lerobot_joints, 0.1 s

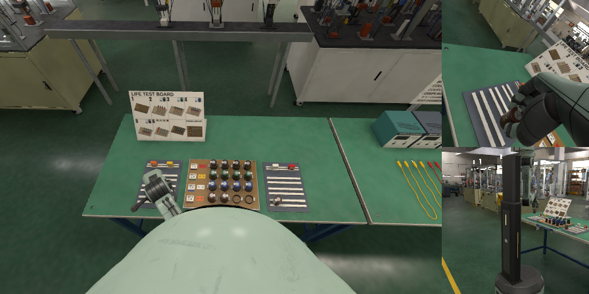R joints -37 -4 109 -3 -68 6, 449 292 136, 0 1 -100, 85 53 0, 25, tips 20 34 148, 31 77 150, 8 79 150, -14 51 68. Torso joints 809. Base. Head 0 55. Camera 102 0 979, 57 0 -82, 0 -100 0
{"j1.pos": -37.2, "j2.pos": -4.4, "j3.pos": 109.1, "j4.pos": -3.2, "j5.pos": -67.7, "j6.pos": 5.6, "grip.pos": 22, "thumb_x.pos": 19.6, "thumb_y.pos": 33.7, "thumb_z.pos": 148.4, "index_x.pos": 30.8, "index_y.pos": 77.2, "index_z.pos": 149.7, "middle_x.pos": 7.8, "middle_y.pos": 79.5, "middle_z.pos": 149.5, "ring_x.pos": -13.6, "ring_y.pos": 50.8, "ring_z.pos": 67.7, "t1.pos": 809.1, "forward.pos": 0.0, "left.pos": 0.0, "turn_left.pos": 0.0, "pan.pos": 0.0, "tilt.pos": 55.0}

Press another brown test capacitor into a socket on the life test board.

{"j1.pos": -36.5, "j2.pos": -6.6, "j3.pos": 111.2, "j4.pos": -8.6, "j5.pos": -69.1, "j6.pos": 14.1, "grip.pos": 9, "thumb_x.pos": 22.6, "thumb_y.pos": 62.4, "thumb_z.pos": 138.4, "index_x.pos": 28.7, "index_y.pos": 63.3, "index_z.pos": 145.4, "middle_x.pos": 7.3, "middle_y.pos": 64.6, "middle_z.pos": 143.4, "ring_x.pos": -13.6, "ring_y.pos": 51.4, "ring_z.pos": 66.9, "t1.pos": 809.1, "forward.pos": 0.0, "left.pos": 0.0, "turn_left.pos": 0.0, "pan.pos": 0.0, "tilt.pos": 55.0}
